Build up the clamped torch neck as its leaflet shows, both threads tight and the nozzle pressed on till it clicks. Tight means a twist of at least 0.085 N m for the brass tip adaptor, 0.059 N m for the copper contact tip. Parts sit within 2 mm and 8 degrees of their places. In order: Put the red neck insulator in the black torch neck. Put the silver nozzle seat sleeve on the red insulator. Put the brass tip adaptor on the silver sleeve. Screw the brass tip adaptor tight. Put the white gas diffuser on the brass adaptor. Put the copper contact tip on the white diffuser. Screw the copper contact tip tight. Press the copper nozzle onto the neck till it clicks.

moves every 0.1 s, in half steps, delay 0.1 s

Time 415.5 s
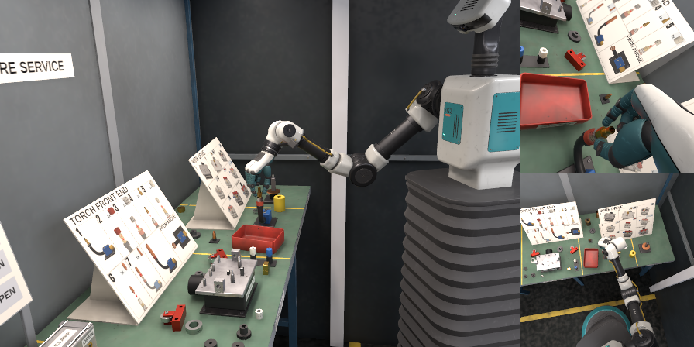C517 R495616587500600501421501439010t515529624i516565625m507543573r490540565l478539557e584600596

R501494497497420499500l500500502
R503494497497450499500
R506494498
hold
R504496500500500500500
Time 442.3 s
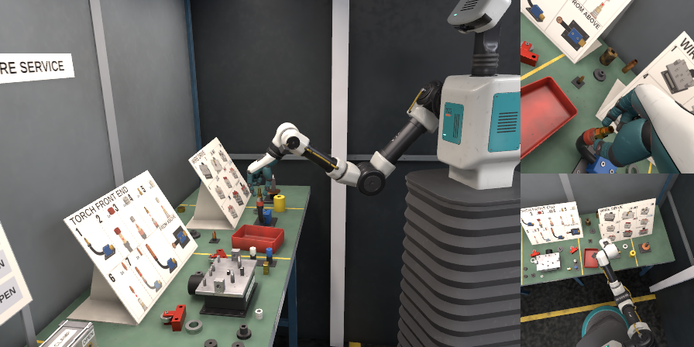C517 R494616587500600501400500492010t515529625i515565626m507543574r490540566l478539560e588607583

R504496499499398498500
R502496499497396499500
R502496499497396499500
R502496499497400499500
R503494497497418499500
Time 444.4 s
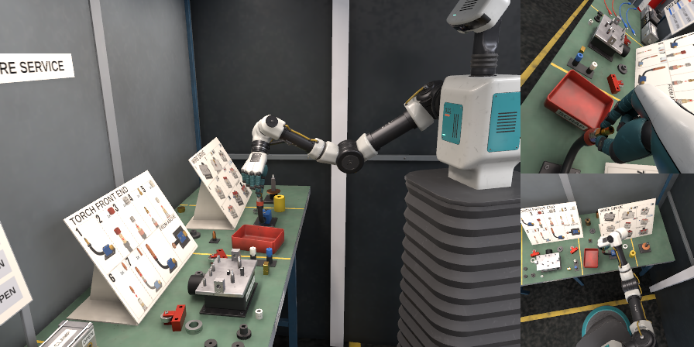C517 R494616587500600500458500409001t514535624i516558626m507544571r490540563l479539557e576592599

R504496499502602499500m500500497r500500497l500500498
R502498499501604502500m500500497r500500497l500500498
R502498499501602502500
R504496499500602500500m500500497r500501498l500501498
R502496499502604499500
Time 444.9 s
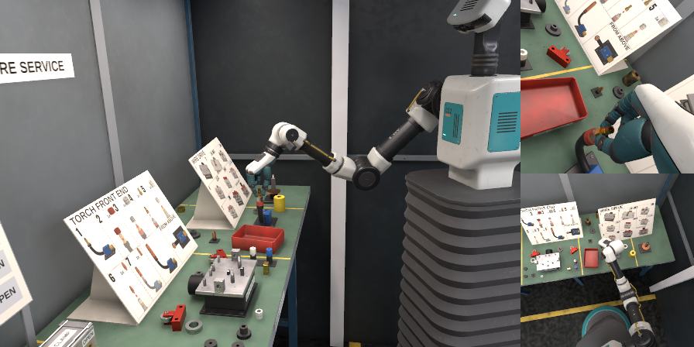C517 R494616587500600500404500473001t515535624i516559626m507544567r491540559l479539554e587605590

R502498499502604499500m500500497r499501498l500501498
R504496499502606499500
R504496499502604499500
R502498499503602497500m500501499r500502499l500501499
R504496499501602497500
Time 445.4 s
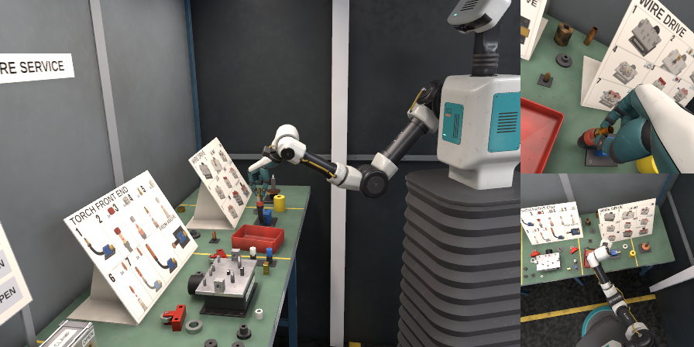C517 R494617587499600499421500561002t515535624i516558626m507544563r490541557l478541552e586604570

R504496499502592499500
R504496499502572499500
R504496499502544499500
hold
R504496499500506500500
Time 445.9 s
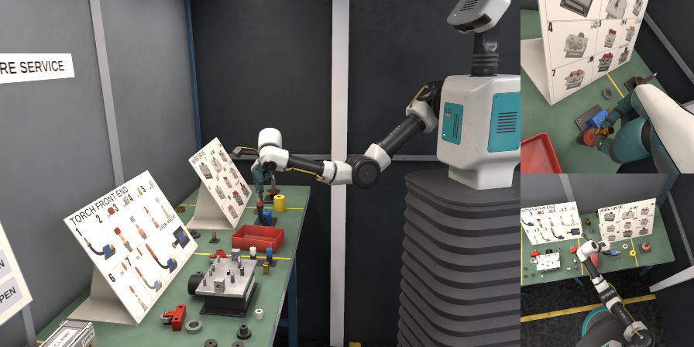C517 R494617587500600500478500598002t515534624i516558626m507545563r490542556l478542551e577594563

hold
R504496499500500500500
Rt502511497i502490497
R504496499500498500500t500503499i500497499
R502496499500494500500t500499500i500501500
R502496499500480500500t500497500i499503500
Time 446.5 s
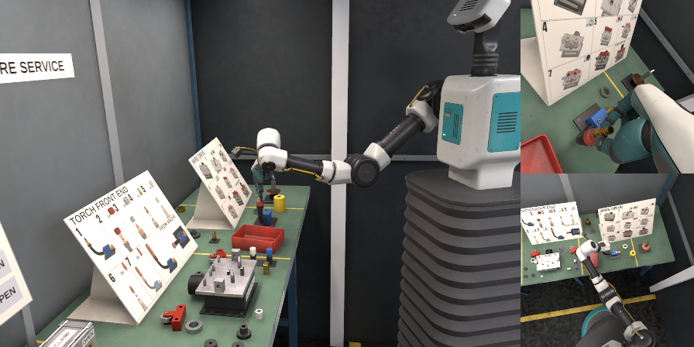C517 R495616587500600500480500598003t516534625i516559626m507545563r490542556l478542551e576593563

R504496499500460500500t500495500i499506500m500500501
R503498497500432500500t500494499i499507499m500500502r500498503l500499501
R501498497500410500500t500497500i500504500m499499507r500498506l501498505
R502496499498400501500i500501500m499499504r500499505l500498504
R502494499499404503500t500501500m499499507r500500503
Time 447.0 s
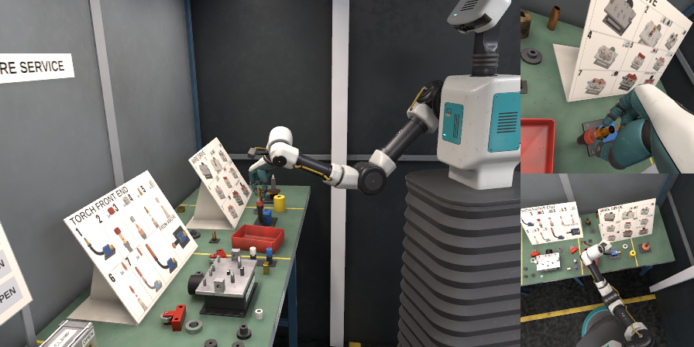C517 R494617587501600500433500574013t515527624i515566626m506544567r490540560l478540554e583601566

R502496499501418502500m500500505r500500502l501499503
R501496497500442500500m500500505r500500502l501499503
R501496497500470500500r500500502
R503496497m500500502r500500502l500500502
Rr500500502
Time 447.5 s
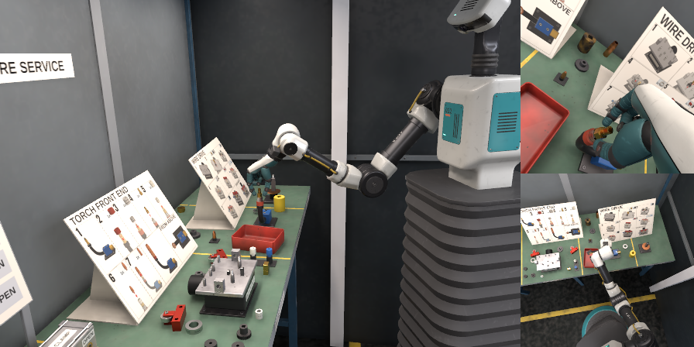C517 R494617587500600501405500530011t515529624i515565626m506543573r490541564l479538558e587606576

Rr500500502
Ri500497499
Rt500504500i501493499l500500501
R501496497i500494500
Ri500496500
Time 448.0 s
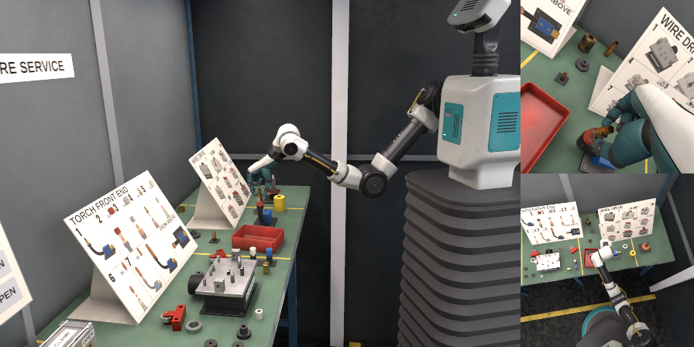C517 R494617587500600500405500530007t516530624i516561625m506543574r490541566l479539559e587606576

R503496497500502500500t500504500i500501500
R503496497500506500500
R503496497500510500500t500502500
R501496497500520500500t500508497i501490497m500500499r500500499l501501499
R502498499500534500500t502516494i503481494m500500497r500500497l501500497
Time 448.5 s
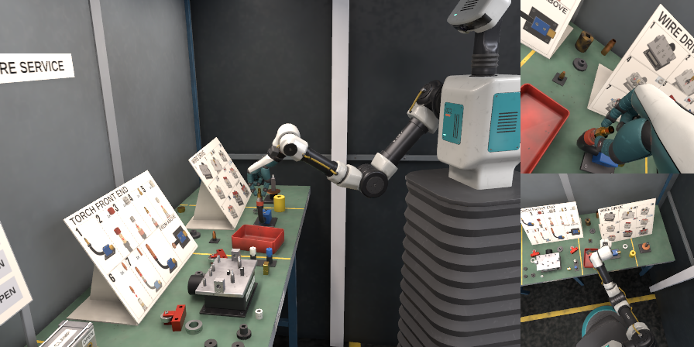C517 R494616587500600500406500535004t515533624i516561625m506543574r490541566l478539560e587606575

R502496499501544502500t502522491i504476490
R503496497501546502500t503522491m500500497r500500497l501500497
R503496497500548500500t503523491m500500497r500500497l501500497
R503496497500548500500t505522491m500500497
R502496499500548500500m500500497r500500497l500500498
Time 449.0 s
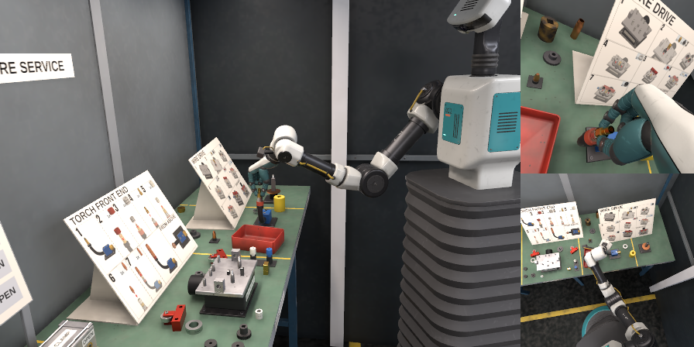C517 R494617587500600500427500568000t513535623i519558625m506544570r490540561l480539555e585604569

R502496499502546499500t507522491m500500497r500500497l500500498
R502496499502546499500
R504496499500546500500t509522491m500500497r500501498l500501498
R504496499500548500500
R504496499500548500500
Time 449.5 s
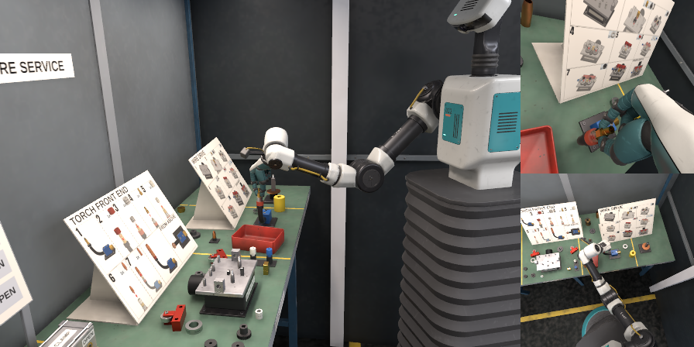C517 R494617587500600500460500592000t511536623i520557625m506544566r491541558l479540552e580598564

R504496499500536500500t512522491m500501498r499501499l500501499
hold
hold
Rt514522491r500501499l500501499
hold
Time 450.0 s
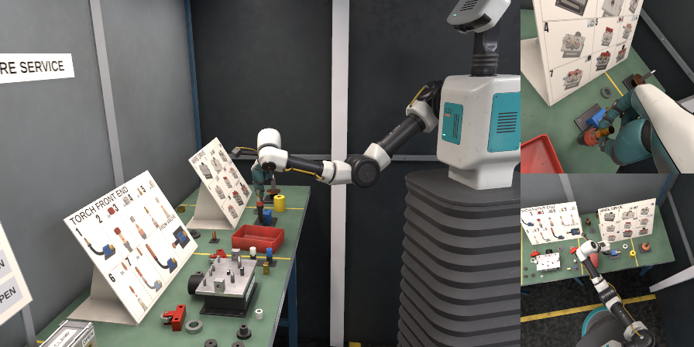C517 R494617587500600500479500598000t510536623i520557625m506545563r490542557l478541551e576594563

Rt511516495i500483493
Rt503505499i499495499l500500501
R502496499500496500500t500499500i500501500r500499501l500499501
R502496499500480500500t500497500i500503500
R504496499500460500500t500496500i500504500
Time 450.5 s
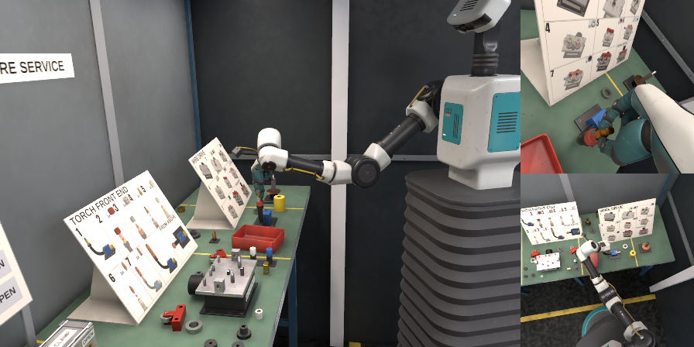C517 R494617587500600500477500597003t510534624i520558625m506545563r490542557l478541551e576594563

R504496499500434500500
R504496499500416500500m500500501r500500501l501500501
R502496499500422500500t503498500i498502500m500499505r500498503l501499504
R501496497501444502500t504499501i497502500m500500506r500499506l501499503
R501496497501470502500t504499501i497502500m500500506l501498503
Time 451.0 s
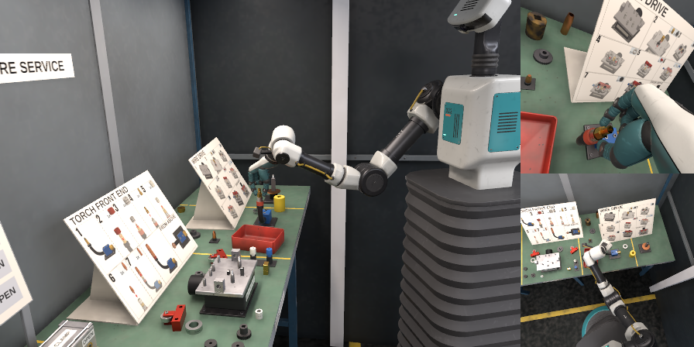C517 R495616587500600500427500568009t512530624i519563625m506544566r490540559l479540554e584603568

Ri497501500m500500506r500500503l500499504
Rm500500502r500500502
Ri499501500m500500502r500500502
Rt501502500i500499500m500500502r500500503l500501502
Rt500506500i500495500
hold
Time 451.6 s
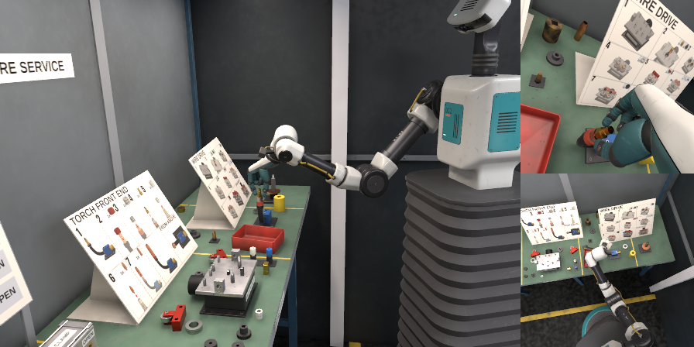C517 R494616587500600500421500562010t515529625i515565626m506544572r490540565l478539559e585604569

R501498497t500506500i500494500
R501498497500502500500t501500500i501494500
R501496497500514500500t501506498i501495498
R503496497500534500500t502515495i503487495m500500498r500500498l501500498
R503498497500546500500t503524491i504479491m500500497r500500497
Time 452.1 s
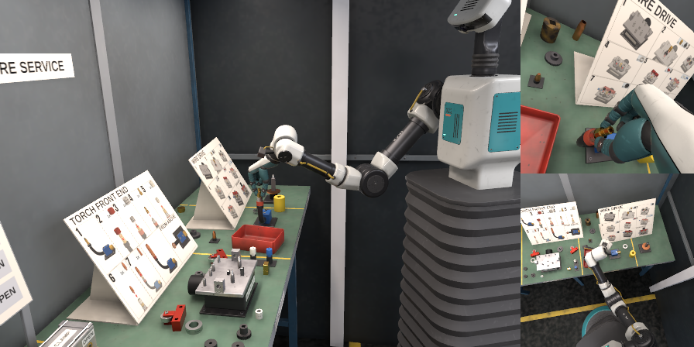C517 R494616587500600500424500565004t515533625i516559626m506544574r490540566l478539560e585604569

R503496497500550500500t503525490i504477490l501500497
R501496497500550500500t504525490m500500497r500500497
R501496497500552500500m500500497r500500497l501500498
R504494499502552499500t508524491m500500497r500500497l500500498
R506494500502552499500t511524490m500500497r500500497l500500498
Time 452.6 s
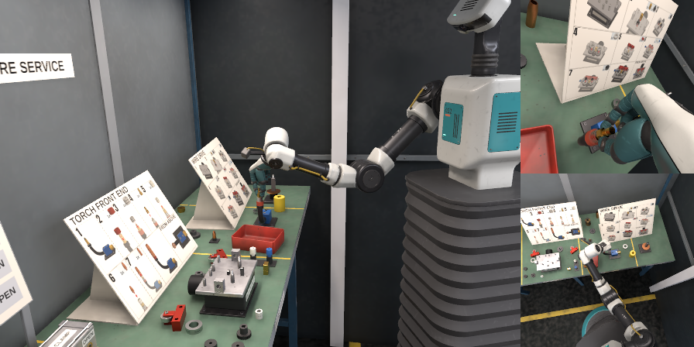C517 R494617587500600500458500591000t509535624i516558625m506544570r490540562l479540556e580598564

R506494500500540500500
Rt514525491m500500497r500501497l500501498
hold
Ri504479491m500500497l500501498
Rt515525490r499501498l500501498
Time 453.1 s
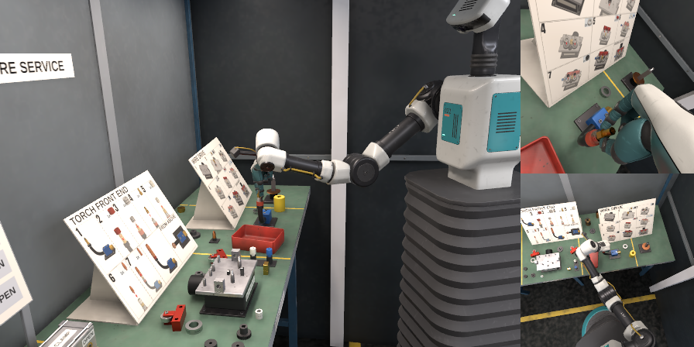C517 R494617587499600500483500599000t508535624i516557625m507544565r490540558l479540553e576593563

Rt511518494i503485494r500501499
Rt503505499i501495499m500500501r500500501l500500501
R506496498t499499500i499501500
Rt500496500i499503500
Rt500494500i498505500m500500501
Rt504489500i499511499m500498503r500500502l500500502
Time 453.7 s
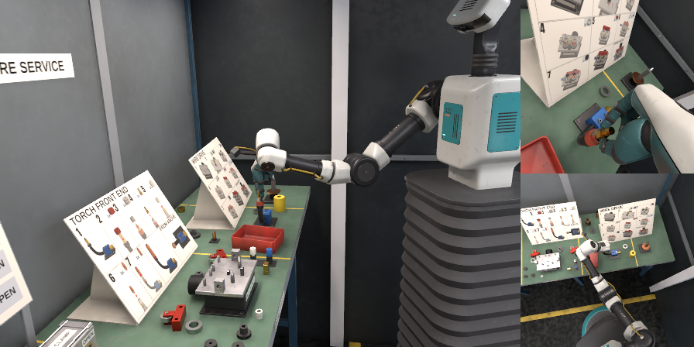C517 R494617587500600500483500599004t508533624i516560626m507544565r490541558l478541553e576593563

R503492497500498500500t505492500i499511499m500498504
R501478497t505496500i500506500m500498504r499501504l501498503
R501460497i500500501m500501506r500500504l501498503
R499438498l500499504
R495422498t501500500i500498500m500500502r500500502l500500503
